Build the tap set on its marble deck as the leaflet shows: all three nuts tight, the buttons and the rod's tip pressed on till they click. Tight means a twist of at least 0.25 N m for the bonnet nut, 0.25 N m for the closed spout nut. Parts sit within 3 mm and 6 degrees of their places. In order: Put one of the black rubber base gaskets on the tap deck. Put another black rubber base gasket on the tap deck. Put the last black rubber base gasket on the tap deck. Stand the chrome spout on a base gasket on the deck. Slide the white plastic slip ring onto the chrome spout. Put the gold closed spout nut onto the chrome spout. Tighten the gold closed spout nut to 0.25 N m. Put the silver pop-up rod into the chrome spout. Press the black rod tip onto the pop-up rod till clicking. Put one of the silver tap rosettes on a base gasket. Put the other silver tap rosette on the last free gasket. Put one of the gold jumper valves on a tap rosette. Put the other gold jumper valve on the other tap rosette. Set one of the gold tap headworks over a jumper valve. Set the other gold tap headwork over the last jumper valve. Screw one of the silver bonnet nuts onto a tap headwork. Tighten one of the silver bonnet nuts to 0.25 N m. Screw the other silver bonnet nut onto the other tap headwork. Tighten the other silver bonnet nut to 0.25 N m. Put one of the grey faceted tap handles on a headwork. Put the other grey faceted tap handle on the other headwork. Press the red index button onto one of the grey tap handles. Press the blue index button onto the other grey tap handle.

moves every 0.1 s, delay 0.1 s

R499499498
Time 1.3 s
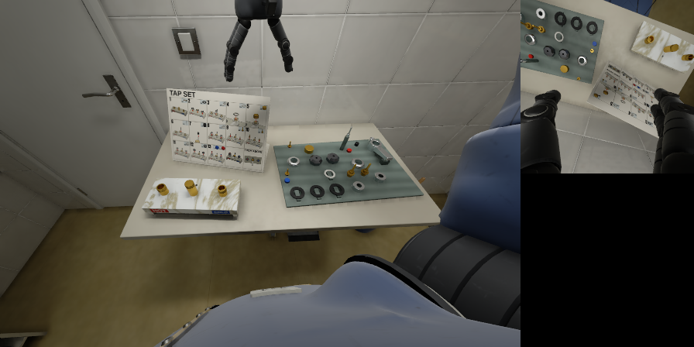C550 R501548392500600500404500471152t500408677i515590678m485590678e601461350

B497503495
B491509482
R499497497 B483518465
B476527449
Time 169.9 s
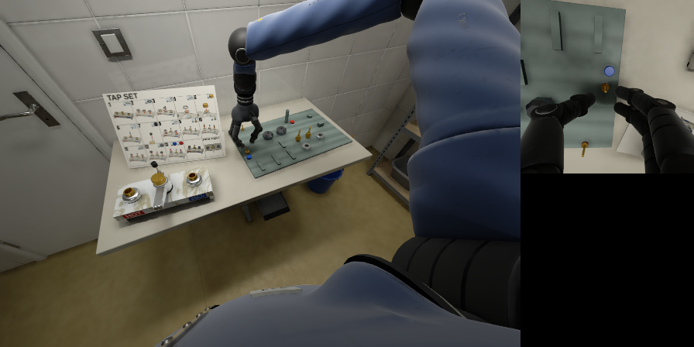C550 R485627407495600495411493455028t500471677i515521678m485522678e587504381

Rt500504498i500495498m500495498
R499500499t500501500i500499500m500499500
R500506500500501500500t500505500i500499500m500498500
R500512500t500507499i500498500m500497500
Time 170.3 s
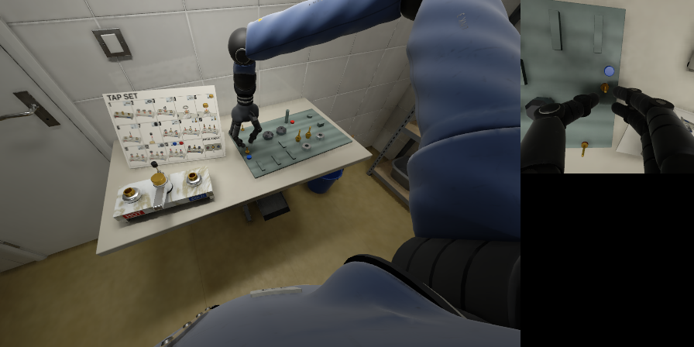C550 R485627407495600495411493455020t500476676i515518677m485519677e587505381

R500514500t500508498i500496499m500495499
R499511500501500500500t500499501i500502501m500502501
R499506499i500504501m500504501
R500503498t500501502i500497501m500497501
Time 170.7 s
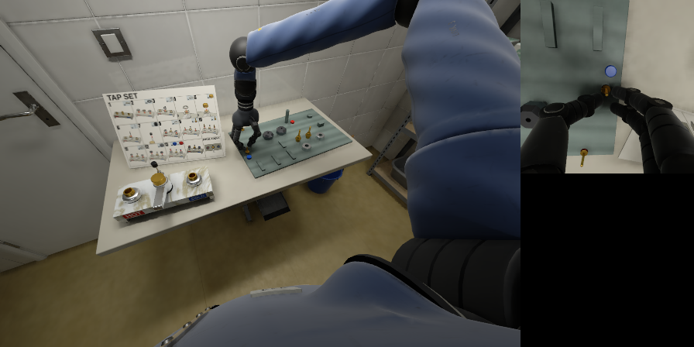C550 R485633407495600496410493456014t500481676i515517678m485517678e586508382

R500501499m500496500
Rt500505500m500495500
Rt500506500i500494500m500495500
Rt500506500i500494500m500495500
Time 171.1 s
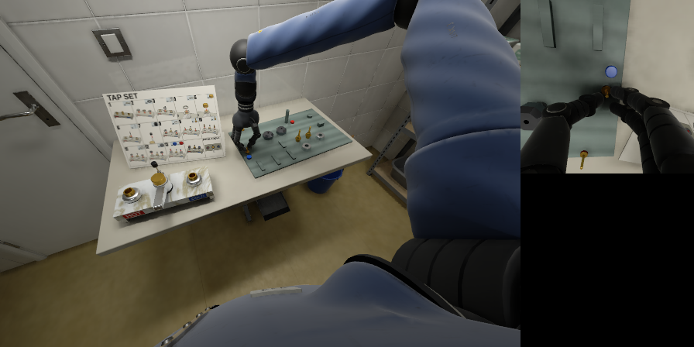C550 R485634407495600496410493456008t500483677i515514678m485514678e586509382

Rt500506500m500495500
Rt500506500i500495500m500495500
R500497499t500503499i500497499m500498499
R500496499t500505497i500495497m500497498
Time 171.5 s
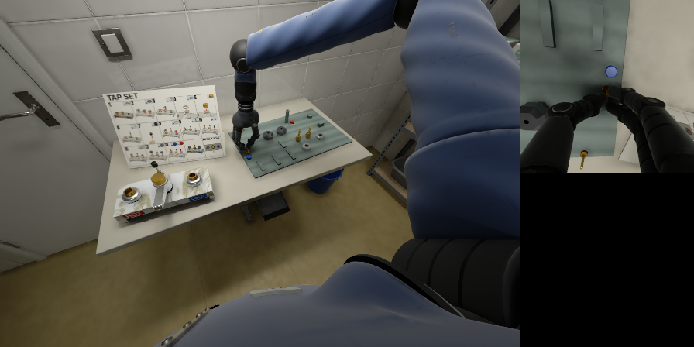C550 R485634407495600496410494456000t500489677i515510679m485509678e586509382

R499492498t500506496i500493496m500496498
R499489498
R499486499t500506497i500492497m500497499
R497486497t500506498e498492498
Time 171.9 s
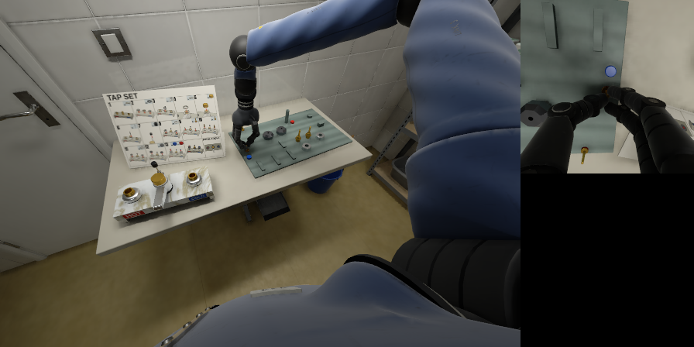C550 R485631407495600496410494456000t500491676i515509678m485506676e587508382

R487485491
R476484482
R465481474500501500500
R457476469e469489502
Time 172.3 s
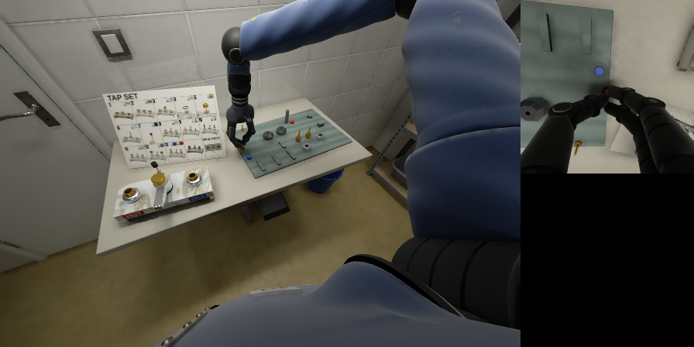C550 R479625403495600496410494456000t500491676i515509678m485505676e583504381

R453474465500501500500e463484500
R452473463499502500500
R450472463499502500500
R451473464500502500500e459488498
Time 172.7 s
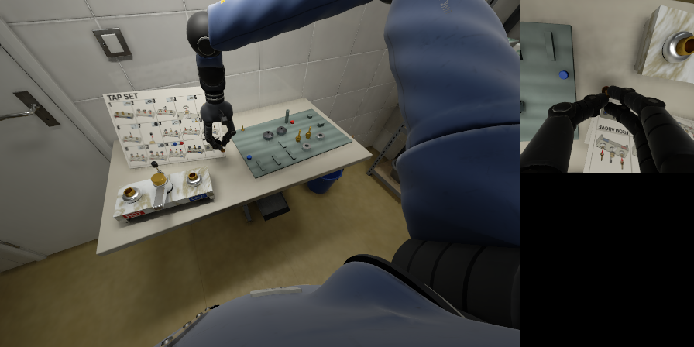C550 R460615389495600496409494459000t500491676i515509678m485505676e569498381

R450474464500502500500e457486496
R451473464499503500500e457487494
R450472463499503500500e457488493
R451473463e457488491
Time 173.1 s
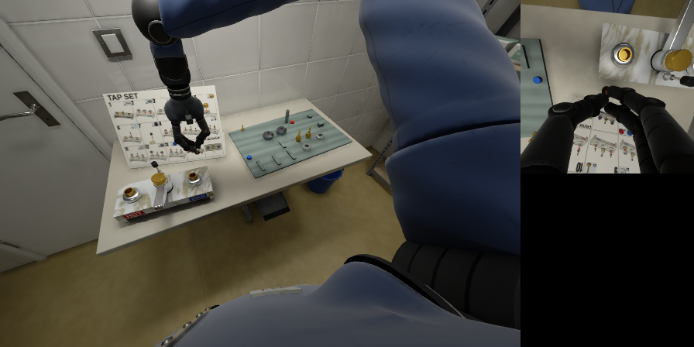C550 R440604374495600496408494462000t500491676i515509678m485505676e551491379

R451474463500502500500e455489490
R451477464500503501500e455491489
R449483462e453494488
R449494462500502500500e450501488
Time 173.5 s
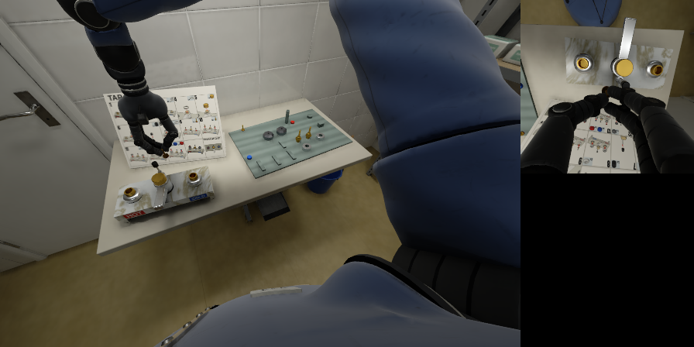C550 R419594360495600497406494465000t500491676i515509678m485505676e532486375

R451512463500502500500e448512491
R455526466e452520494
R462531471e458523496
R469529476e466521496
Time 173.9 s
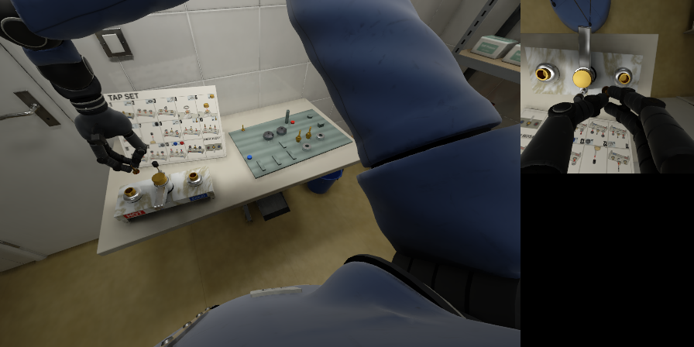C550 R400600345495600497406495467000t500491676i515509678m485505676e510488370

R477522482500501501500e475517497
R485515487
R493506494500500501500
hold
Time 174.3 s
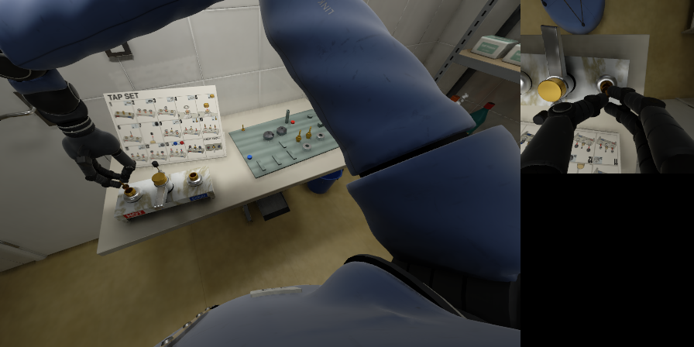C550 R391609339495600496405494468000t500491676i515509678m485505676e498495367

R500499499
hold
hold
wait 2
R501500499
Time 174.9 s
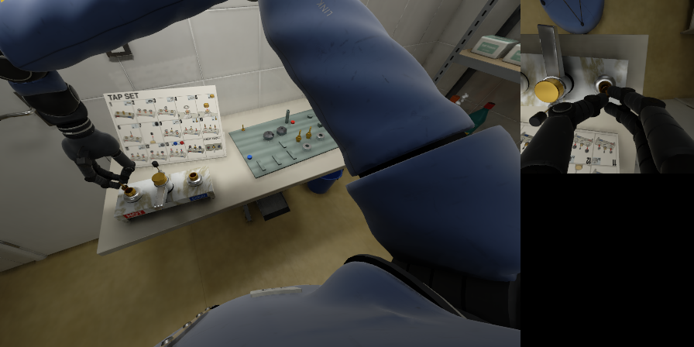C550 R391609339495600496406494467000t500491676i515509678m485505676e497495368

hold
hold
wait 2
R499501500
R499504500
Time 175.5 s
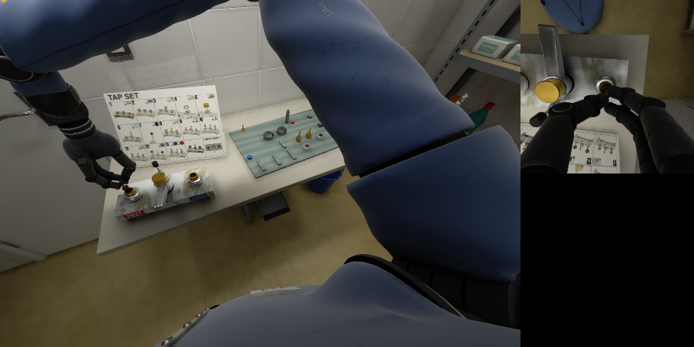C550 R391609339495600496406494467000t500491676i515509678m485505676e498496368

R499505500
R500505499
R500505499
R500505499
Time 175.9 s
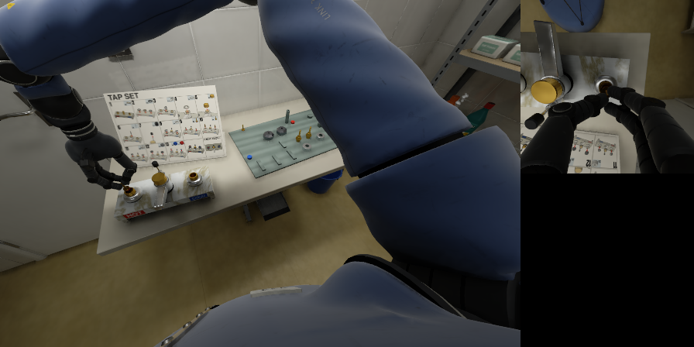C550 R391611339495600496406494467000t500491676i515509678m485505676e497497368

R500505499
R500505499
R500505499
R500504499
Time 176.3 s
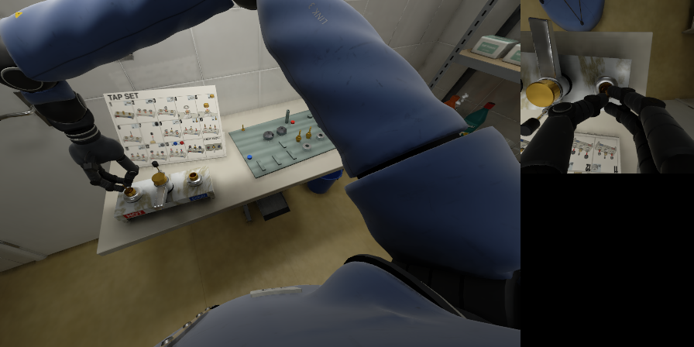C550 R391614339495600496406494467000t500491676i515509678m485505676e497499369

R500505499
R500505499
R500505499
hold
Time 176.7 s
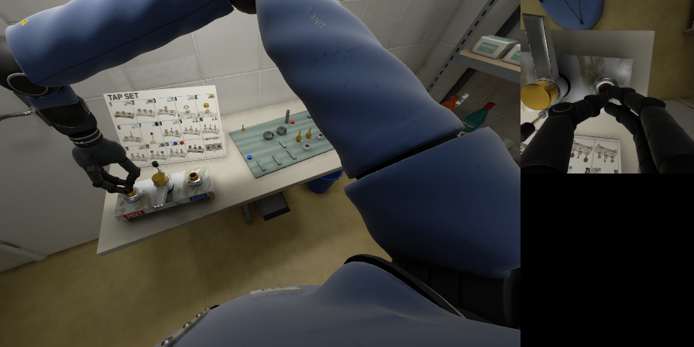C550 R391616339495600496406494467000t500491676i515509678m485505676e496500369

R500501499
R500499499t500504498i500491496
hold
hold
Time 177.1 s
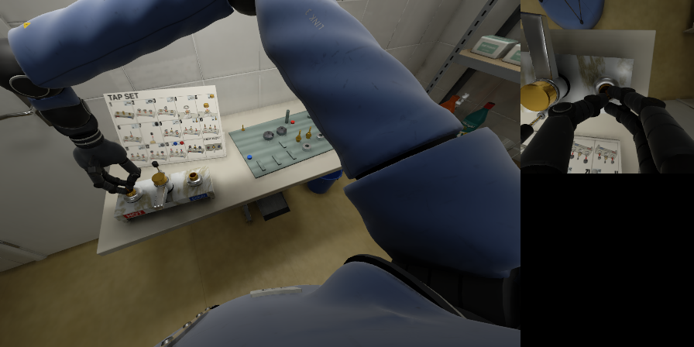C550 R391617340495600496406494467000t500491676i515509678m485505676e496501369

hold
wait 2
Rt500502499i500496498
Rt500501500i500499500m500500501
Rt500498500i500502500m500502500
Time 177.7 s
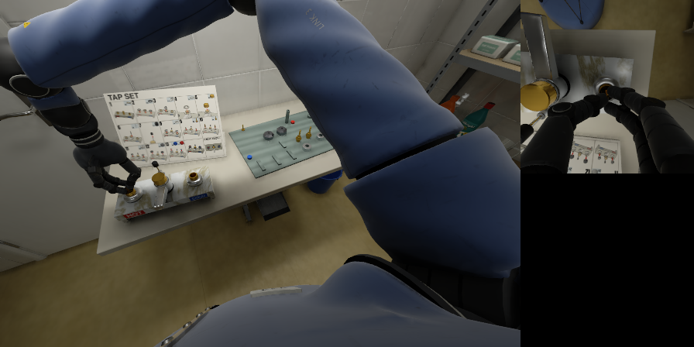C550 R391617339495600496406494467000t500491676i515509678m485505676e496501369

Rt500497500i500503500m500503500
Rt500496500i500504500m500505500
Rt500491500i500508499m500510500
Rt500489500i500508500m500510501
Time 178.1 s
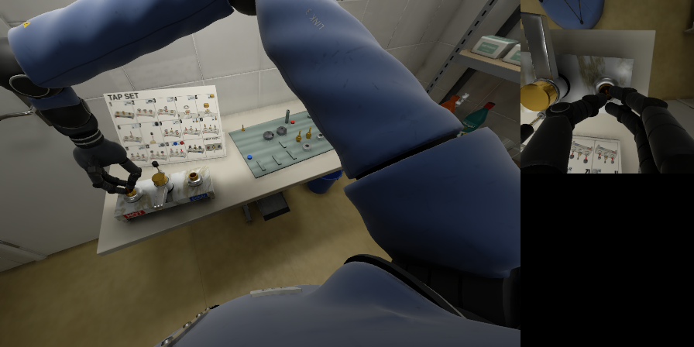C550 R391617339495600496406494467000t500488676i515512678m485508676e496501369

Rt500490500i500506500m500509501
Rt500496500
Rt500500501m500503501
R499495499
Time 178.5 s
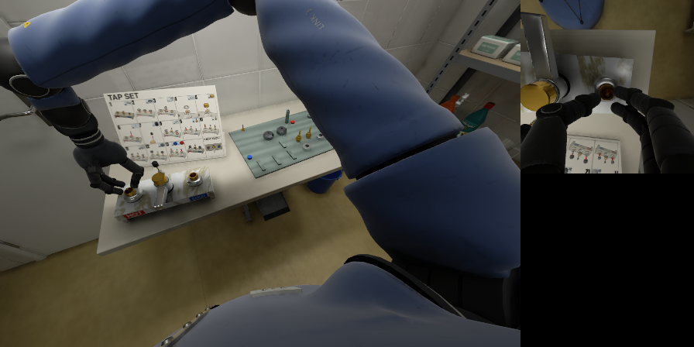C550 R391617339495600496406494467019t500477676i515519678m485518677e496501369

R499489499
R503481503t500501500
R510473509
R519466518t500499500i500501500m500501500
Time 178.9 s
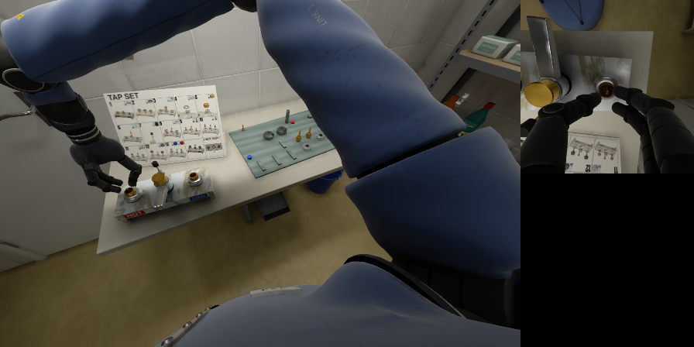C550 R392613340495600496406494467018t500479677i515520678m485519678e498499369

R529462526t500499500e537477505
R540468531e546479508
R549479532500499500500m500501500e553487512
R555491531e557495514
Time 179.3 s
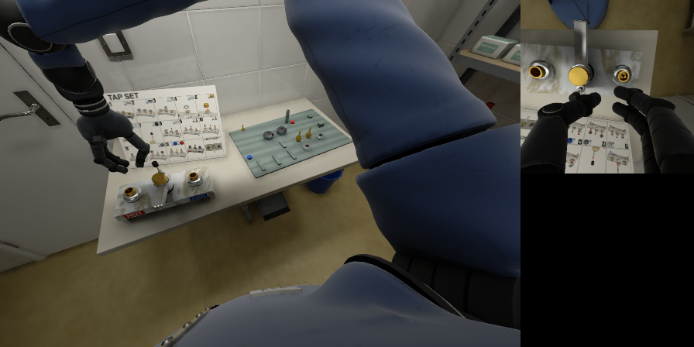C550 R403599350494600496406493467020t500478677i515520678m485520678e512490371

R558500529500498499500e558500514
R558506526500498499500e556503512
R559510524500498499500
R559513523500498499500
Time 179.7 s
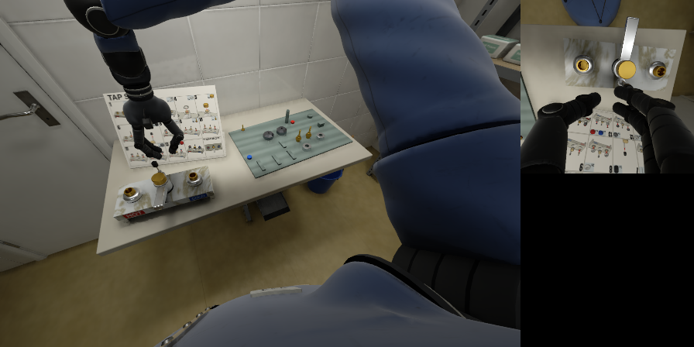C550 R426598362494600496407493465020t500478677i515520678m485521678e537488377

R558514523500498499500e555510507
R557514525500498499500e554509504
R556513527500498499500e552509501
R555514531500498499500e552512500
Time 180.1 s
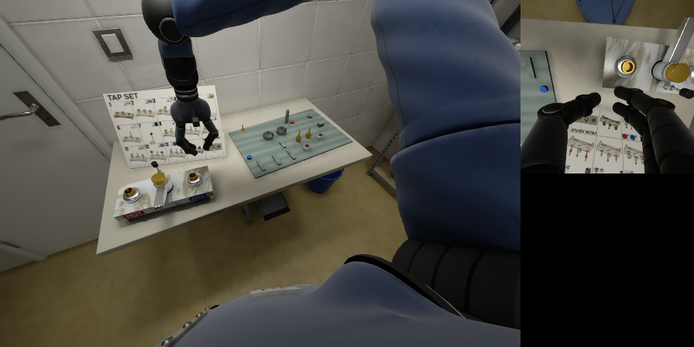C550 R451604373494600496408493462020t500478677i515520678m485521678e561492380

R552514535501498499500e549513499
R547514540501498499500e542513498
R541513545500498499500e533512498
R533513551500498499500e523512500
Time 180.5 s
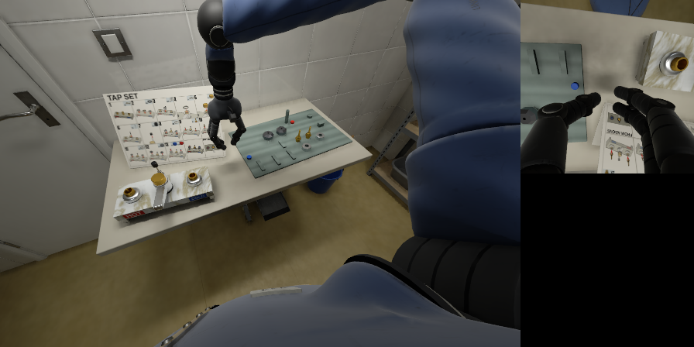C550 R473611387494600496409493460020t500478677i515520678m485521678e581497379

R524514556e510511502
R515514560501499499500e498512505
R505514562e486512508
R497514562502499500500e475511510
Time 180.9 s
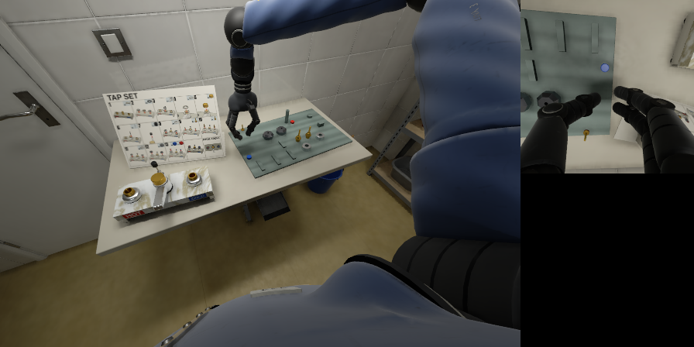C550 R484617411494600494410492458020t500478677i515520678m485521678e586501380

R490514561502499500500
R486513558
R484512550
R485509539
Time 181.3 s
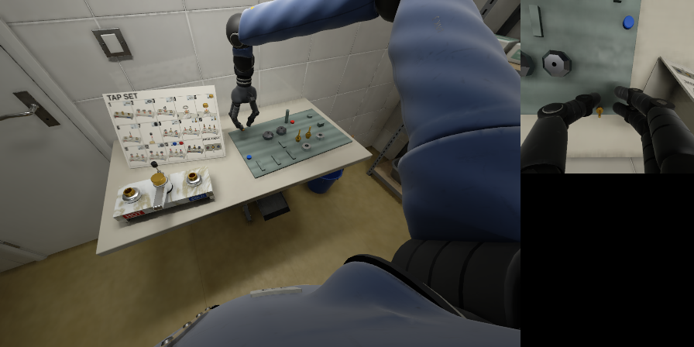C550 R482623436494600494410492456020t500478677i515520678m485521678e574507384

R487507527e470509506
R491504516
R494500506
hold
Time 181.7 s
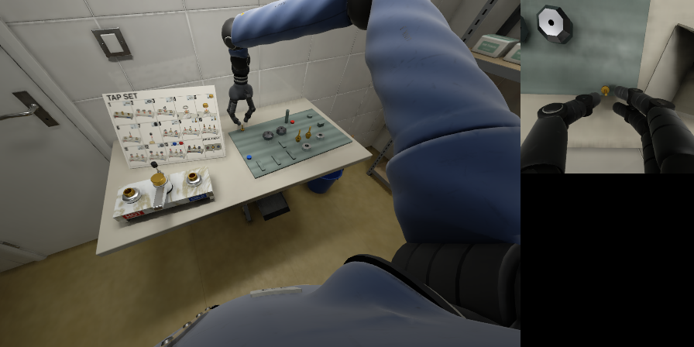C550 R478627449495600495410493456020t500478677i515520678m485521678e563510386

hold
hold
hold
hold
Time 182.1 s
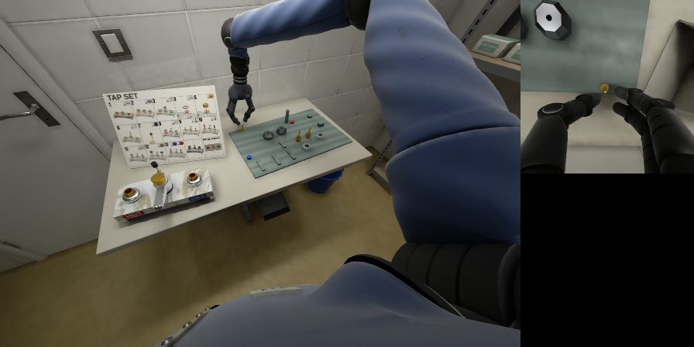C550 R477627450494600496410493456020t500478677i515520678m485521678e563510386

R498498498
hold
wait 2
R500506500
R501512501500499499500
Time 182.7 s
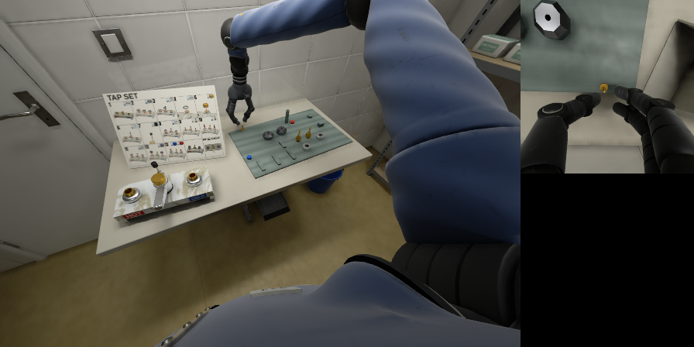C550 R477627450494600496410493456020t500478677i515520678m485521678e563510386

R501515501
R500511500500500500500
R500508498
R500504498t500505500i500496500m500496500
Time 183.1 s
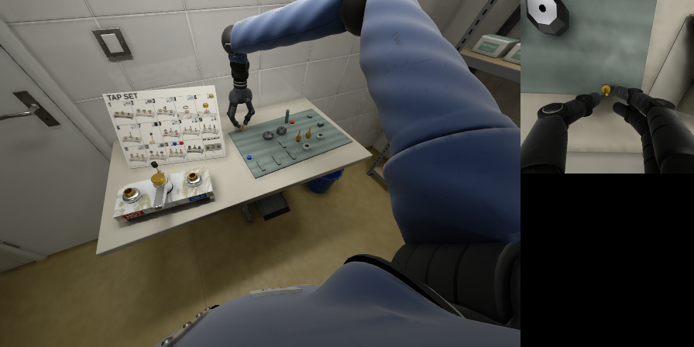C550 R477632450495600495411493456020t500478677i515520678m485521678e562513387

Rt500506500i500495500m500495500
R499499499m500495500
Rt500506500i500495500m500495500
Rt500506500i500495500m500495500
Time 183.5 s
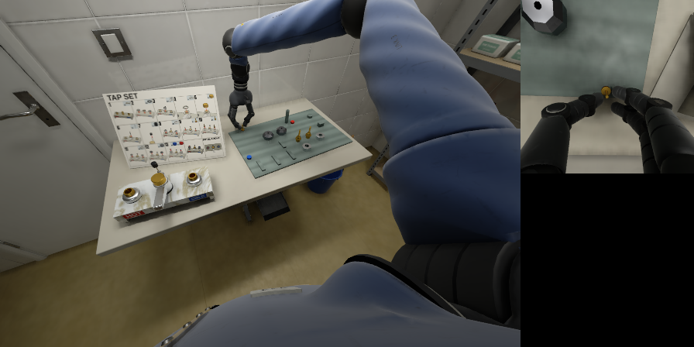C550 R477634450495600495410493456011t500483677i515517678m485517678e562514387

Rt500506500i500495500m500495500
Rt500506500i500495500m500495500
Ri500495500m500495500
Rt500501499i500499499m500499499
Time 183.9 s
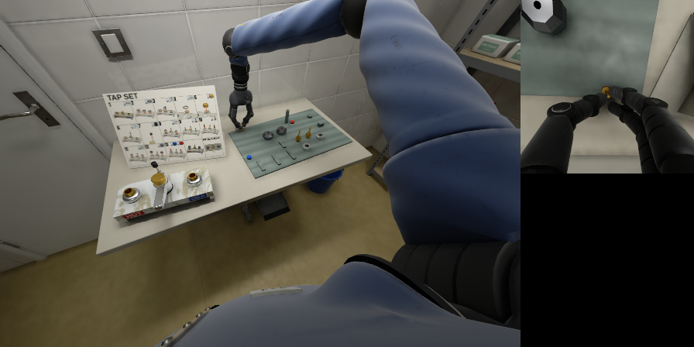C550 R477634450495600495410493456000t500489677i515512678m485511678e562514387

Rt500503498i500497498m500498499
R499496499t500506496i500495497m500497498
R499492499t500508496m500496498
R500488499t500507497i500494498
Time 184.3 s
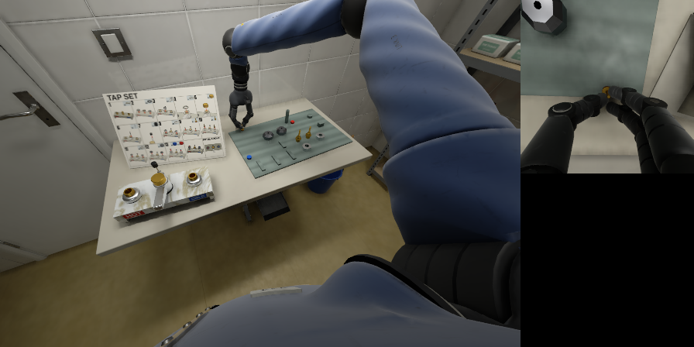C550 R477634450495600495410493456000t500491676i515511678m485508677e562514387

R500487498
R501487497t500505498
R505488487
R509490474i500493497e520492496
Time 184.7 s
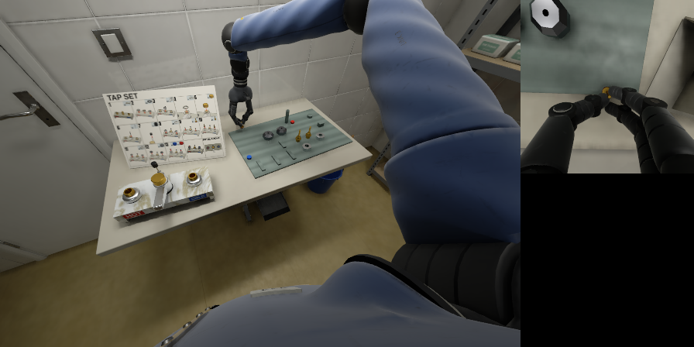C550 R477629450495600495411493456000t500492676i515511678m485507676e563512386

R513489460e529490494
R512488450e533492493
R507487443500501500500e531493493
R499487440499502500500e523494494
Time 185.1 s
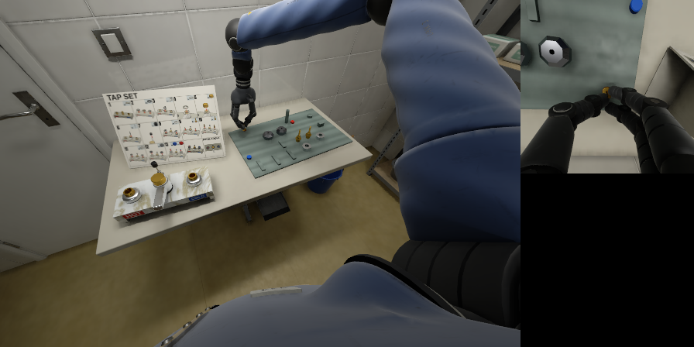C550 R482625436495600496410493456000t500492676i515511678m485507676e575507384

R489487440499503500500e511494496
R481487441e501495498
R473487443498503499500e490495500
R467487445498503500500e482496502
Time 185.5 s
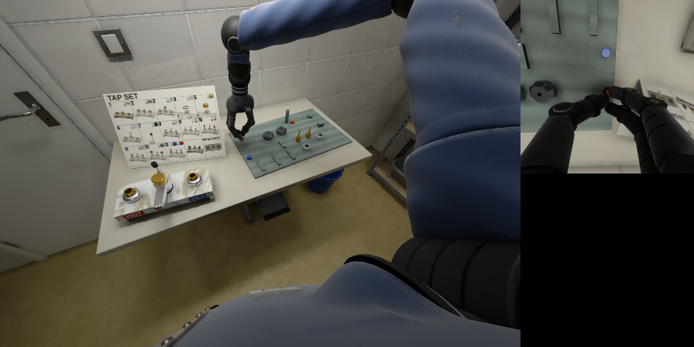C550 R479621411494600497409494459000t500492676i515511678m485507676e582503381

R463487448499503500500e475494502
R460487451499503500500
R458487451
R459487452499502500500e464496502
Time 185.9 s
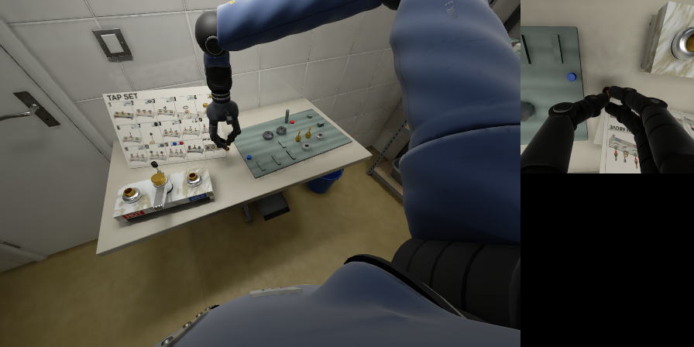C550 R464616390495600497407494463000t500492676i515511678m485507676e572500382

R460488452499502500500e463494500
R461488452499502500500e463494499
R467490455e468496499
R475492461499501501500e475498499
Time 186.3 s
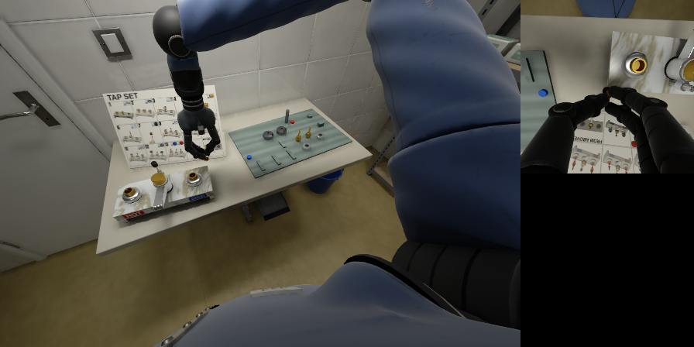C550 R448611371495600496406494466000t500492676i515511678m485507676e556496382

R483495469
R489497478
R494499487
R497499494
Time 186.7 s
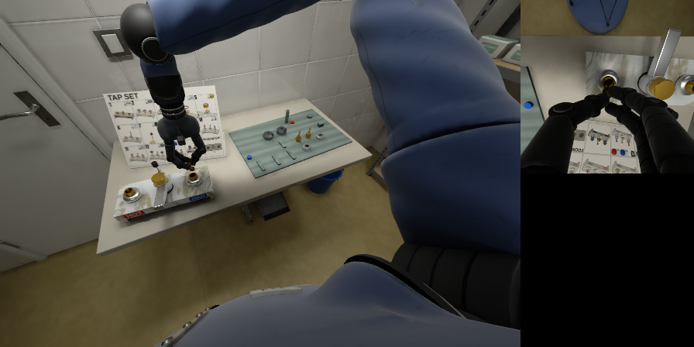C550 R441609358494600496406493467000t500492676i515511678m485507676e548495381

hold
hold
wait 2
R500500499
R501502498
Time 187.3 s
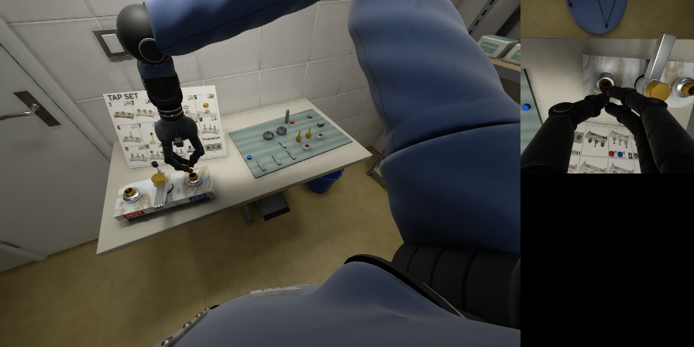C550 R440609357494600496406493467000t500492676i515511678m485507676e547496381

R501504497
R501504496
R501504496
R500504497
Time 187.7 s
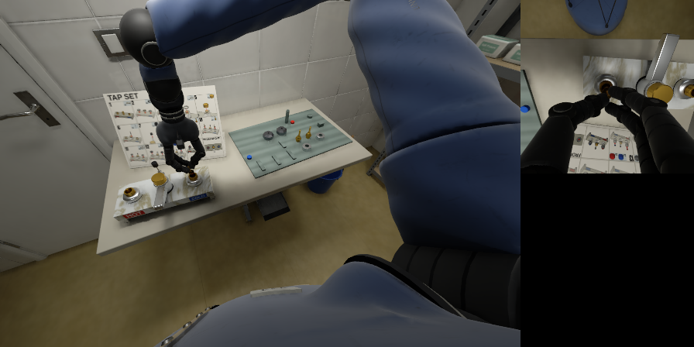C550 R441611356494600496406493467000t500492676i515511678m485507676e547497382

R500505498
R499505499
R499505499
R499505499
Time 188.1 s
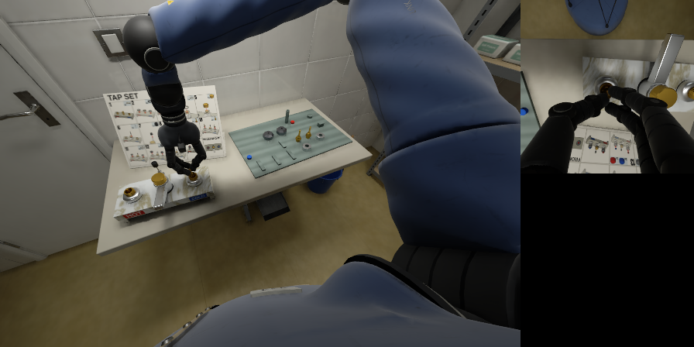C550 R441613356494600496406493467000t500492676i515511678m485507676e547498382

R500505499
R500505499
R499498499t500504499i500492497
hold
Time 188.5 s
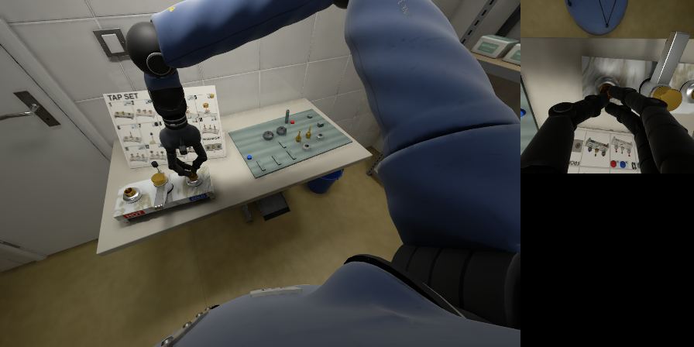C550 R441616356494600496406493467000t500492675i515511678m485507676e547500383

hold
hold
hold
hold
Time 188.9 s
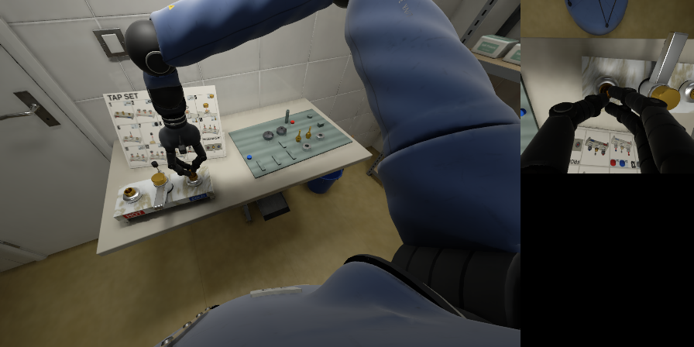C550 R441615356494600496406493467000t500492676i515510678m485507676e547499383

R500500498
R500502498
R500504498
R499505498
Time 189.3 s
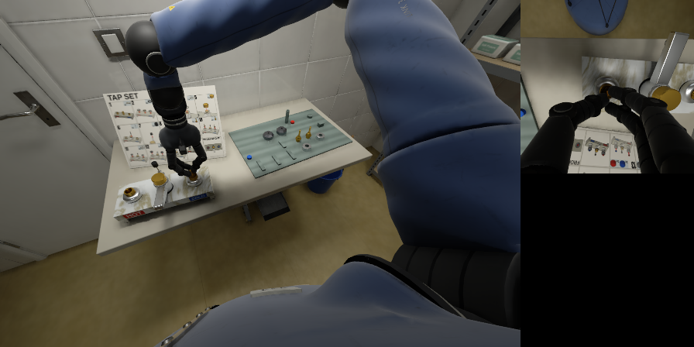C550 R441615356494600496406493467000t500492676i515510678m485507676e547500383

R500505498
hold
hold
hold
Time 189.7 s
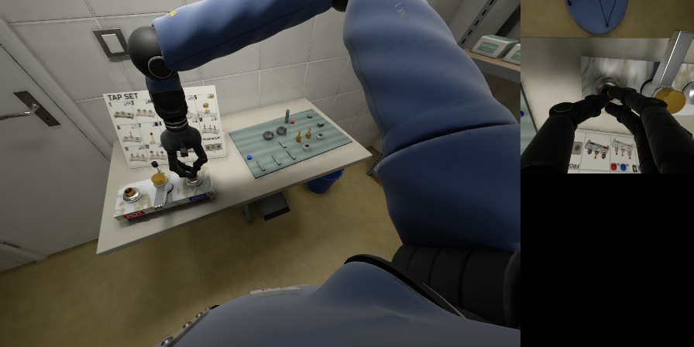C550 R441617356494600496406493467000t500492676i515511678m485507676e546501383

Rt500502499i500495498m500499500
Rt500501500i500499500m500499500
Rt500499500i500501500m500501500
Rt500497500i500502500m500503500
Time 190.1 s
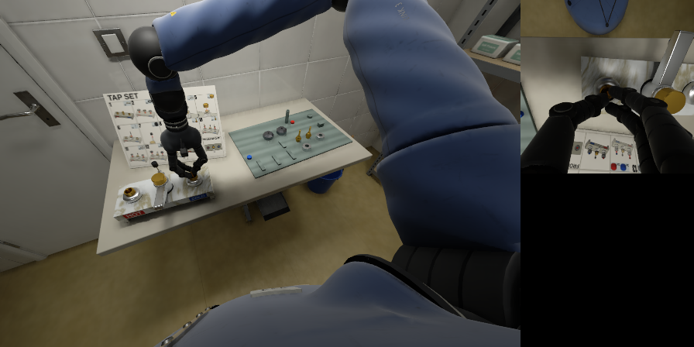C550 R441617356494600496406493467000t500492676i515512678m485507677e546501383

Rt500495500i500503499m500504500
R499500499t500490500i500506499m500507500
R499500499t500486501i500509500m500509501
Rt500485501i500506500m500508501
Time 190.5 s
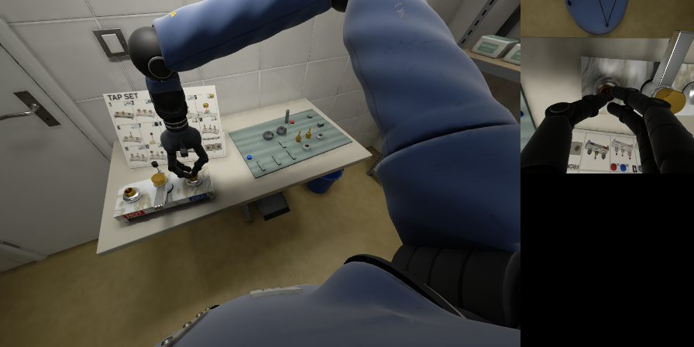C550 R441617356494600496406493467004t500487675i515516677m485512676e546501383

Rt500493501i500502500m500506501
Rt500499501i500499500m500503501
R499496499t500502500
R499489499t500502500
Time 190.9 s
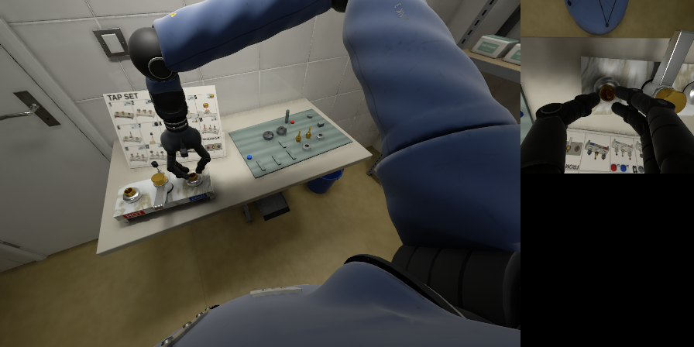C550 R441617356494600496406493467020t500477677i515520678m485519678e546501383

R503481501
R512477507
R523481515t500499500i500502500m500502500e529489496
R537495525e540497498
